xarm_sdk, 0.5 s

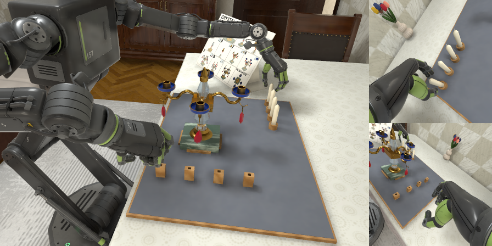R 410 -345 217, -8 26 -96, 83 56 9, 26, tips 16 18 106, 16 75 107, 6 43 74, -10 40 66, -22 39 60. L 651 366 102, 0 0 -100, -90 44 0, 38, tips 15 -21 124, 23 -75 125, 6 -74 125, -10 -40 66, -21 -39 59. Base. Camera 624 -777 616, -24 80 -54, 95 30 1
right.set_servo_cartesian([409.9, -344.8, 217.0, 174.9, -15.1, 125.4])
right.set_gripper_position(230)
right.move_thumb(16.3, 18.3, 106.3)
right.move_index(16.3, 75.1, 107.4)
right.move_middle(6.3, 43.5, 73.9)
right.move_ring(-9.6, 40.2, 65.9)
right.move_little(-21.5, 39.1, 59.7)
left.set_servo_cartesian([651.0, 366.2, 101.5, 180.0, 0.1, -115.9])
left.set_gripper_position(340)
left.move_thumb(15.0, -21.2, 124.1)
left.move_index(23.4, -74.9, 125.0)
left.move_middle(6.1, -74.4, 124.9)
left.move_ring(-9.9, -40.4, 65.6)
left.move_little(-21.1, -38.9, 59.2)
base.move(0.0, 0.0, 0.0)

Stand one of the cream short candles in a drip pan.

right.set_servo_cartesian([409.7, -344.8, 217.1, 174.9, -15.0, 125.4])
right.set_gripper_position(233)
right.move_thumb(16.3, 18.4, 106.3)
right.move_middle(6.3, 43.4, 73.8)
right.move_ring(-9.6, 40.3, 65.5)
right.move_little(-21.4, 39.1, 59.8)
left.set_servo_cartesian([651.9, 364.8, 88.3, 180.1, 0.2, -115.9])
left.set_gripper_position(351)
left.move_thumb(15.2, -19.4, 124.1)
left.move_index(23.5, -73.9, 125.0)
left.move_middle(6.1, -74.1, 125.8)
left.move_ring(-9.9, -40.2, 66.6)
left.move_little(-21.3, -38.9, 60.2)
base.move(0.0, 0.1, 0.0)
